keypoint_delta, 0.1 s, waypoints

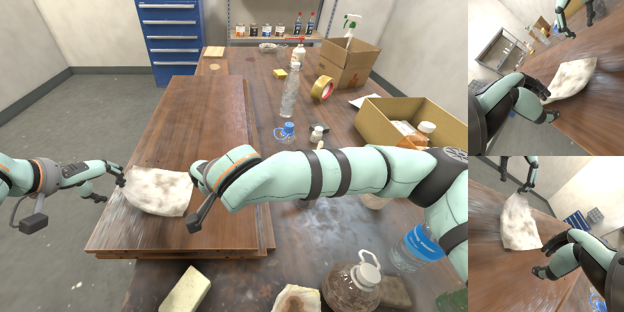R -65 365 276, -6 98 17, -57 -17 81, 31, tips 13 18 104, 18 61 105, 3 61 105. L -266 364 273, 6 98 17, -54 17 -83, 30, tips 13 -18 104, 17 -61 105, 4 -61 106. Camera 481, 0 69 73, 100 -1 0

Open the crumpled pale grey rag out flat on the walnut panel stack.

R496498503504498494500505481t500500500m500500500 L504498503496498493500504480t500500500i500500500
